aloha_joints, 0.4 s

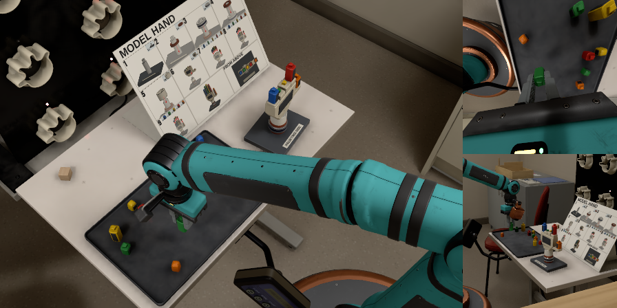R joints 3 -12 127 0 65 93, 496 -25 97, 0 0 -100, 99 -10 0, 19. Camera 155 405 1089, 26 -52 -81, -90 -44 -1
[0.058, -0.214, 2.218, 0.000, 1.140, 1.615, 0.17]

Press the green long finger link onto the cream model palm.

[0.152, -0.235, 2.184, -0.003, 1.193, 1.174, 0.10]
